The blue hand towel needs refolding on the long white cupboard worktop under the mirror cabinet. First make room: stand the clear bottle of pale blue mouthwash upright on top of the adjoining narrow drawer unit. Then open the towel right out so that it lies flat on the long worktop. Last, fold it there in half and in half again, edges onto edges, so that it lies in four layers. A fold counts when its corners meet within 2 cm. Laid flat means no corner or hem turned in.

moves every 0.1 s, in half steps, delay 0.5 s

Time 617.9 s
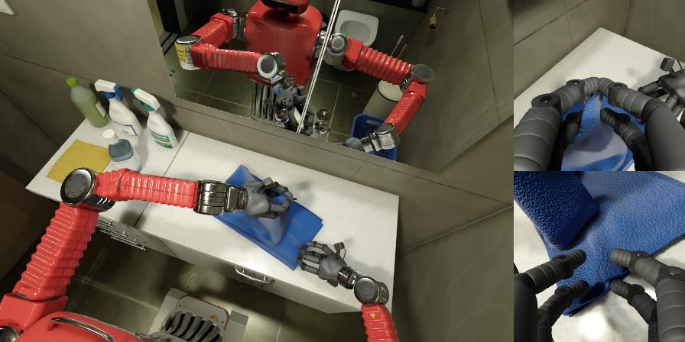C560 R553721301442558557581544539023t518480645i518519645m482519645r482481645e583681186 L530670325580556522527500404000t518504647i518494648m482491648r482507648e404657323

R517496529m500502500
R518496531
R520496530m500501500
R521496527500500500500e501502533
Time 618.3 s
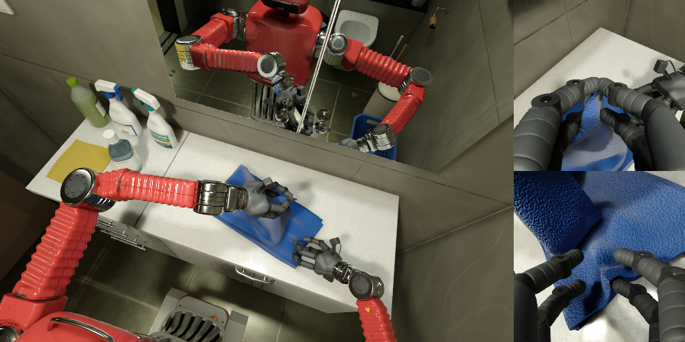C560 R551721305442558557581544539030t518477647i518523647m482522647r482477646e583683189 L530670325580556522527500404000t519504647i518494648m482491648r482507648e404657323

R521496527e500504531
R520496526
R520498526
R519496524
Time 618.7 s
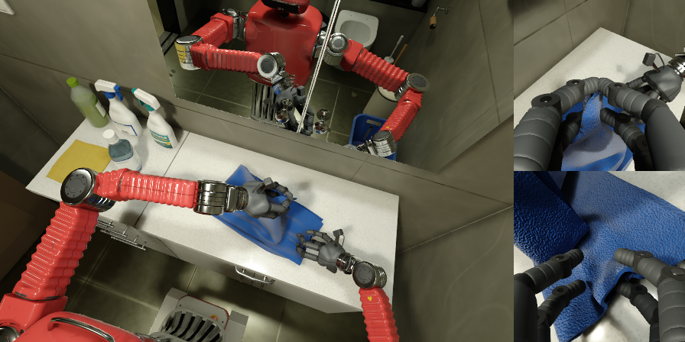C560 R554721311442558557581544539030t518477647i518523647m482523646r482477646e584686195 L530670325580556522527500404000t518504647i518494648m482492648r482507648e404657323

R519496524
R521496523
R521496523
R521496523
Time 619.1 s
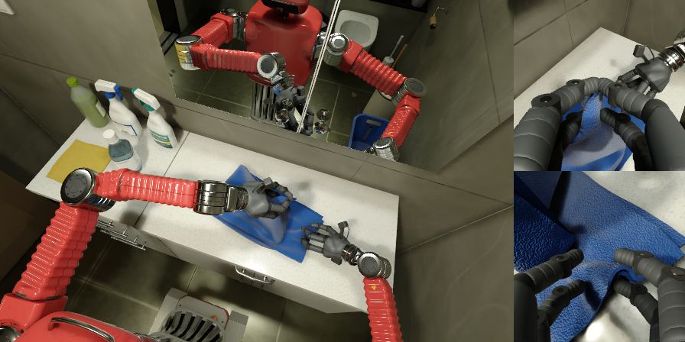C560 R559721318441558557581544539030t518477647i518523647m482523646r482477646e584687202 L530670325580556522527500404000t518504647i518494648m482492648r482507648e404657323

R521496523
R523498518
R521498514
R523496513
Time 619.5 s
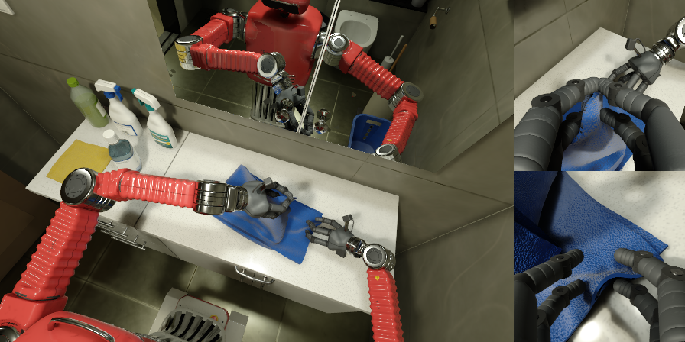C560 R563721323441558557581544539030t518477647i518523647m482523646r482477646e583689208 L530670325580556522527500404000t518504647i518494648m482492648r482507648e404657323

R524496512t500499500i500501500m500501500r500499500
R530494509503500496500
R530492505503500494500t500499500m500502500
R528490501504500491500t500498500i500502500m500502500r500498500
